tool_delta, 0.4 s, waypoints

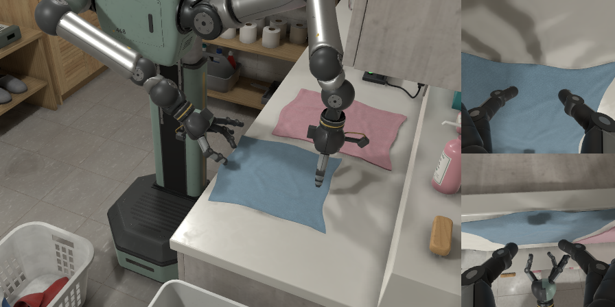R 16 809 1035, 74 63 -24, 33 -2 94, 56, tips 0 -38 145, 23 103 128, 0 36 147, -23 103 128. L 263 800 945, -2 100 -2, -32 -3 -95, 56, tips 0 38 145, 23 -103 129, 0 -36 146, -23 -103 129. Camera 1759, 2 62 79, 100 -3 0

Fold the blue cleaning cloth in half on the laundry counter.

R526490525500499500499t500499501i500500500m500501500r500500500 L504501540500500500501t500500500i500500500m500500500r500500500
